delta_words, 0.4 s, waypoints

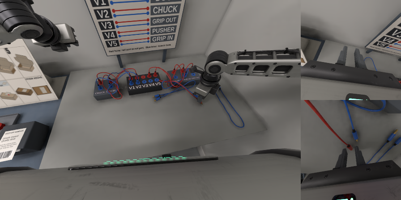R 257 421 281, 17 98 -2, 68 -10 72, 23. L -330 225 426, -18 64 74, 97 0 23, 23. Base. Head -3 57. Camera 463, 0 84 54, 100 0 0

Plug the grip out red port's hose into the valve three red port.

R down 12 near 1 tipaway 0 L right 0 B500500500 E500499
